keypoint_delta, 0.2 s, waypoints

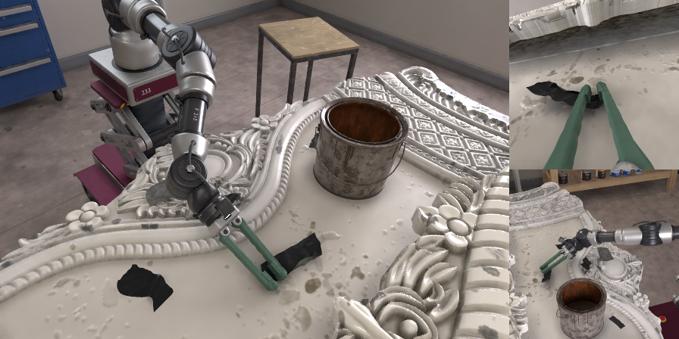R 59 633 385, 69 47 -55, -63 2 -77, 12. Camera 1370, 2 67 74, 100 -3 0

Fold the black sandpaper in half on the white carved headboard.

R501507500497502498502502505
